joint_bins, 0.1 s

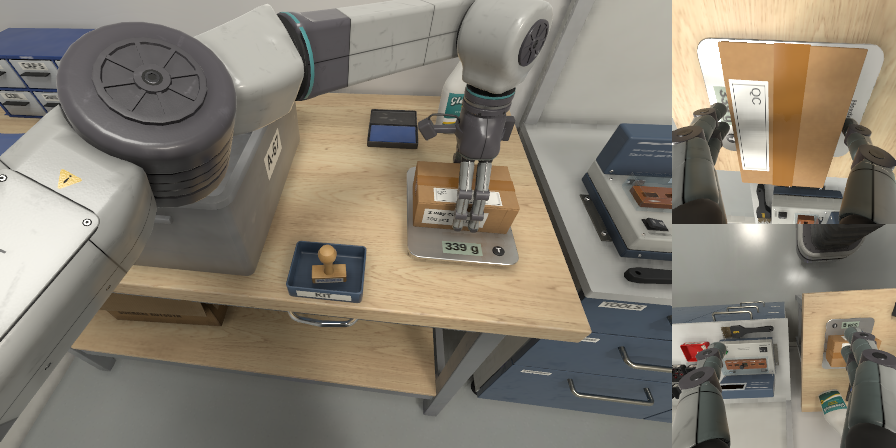R joints 151 66 -105 94 -69 116 120, 489 -362 296, 0 0 -100, 0 100 0, 126, tips 0 -75 146, 12 74 147, -12 74 147. L joints 119 -10 -115 41 -57 84 44, 649 -128 62, -4 -3 -100, 100 -1 -4, 126, tips 0 72 145, 12 -70 147, -12 -71 147. Torso joints 149. Camera 225 9 453, 64 11 -76, 13 -99 -4

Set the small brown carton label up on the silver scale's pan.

128 128 128 128 128 128 128 255 128 128 128 128 128 128 128 128 128 128 128 128 128 128 128 128 254 128 128 128 128 127 128 128 127 128 128
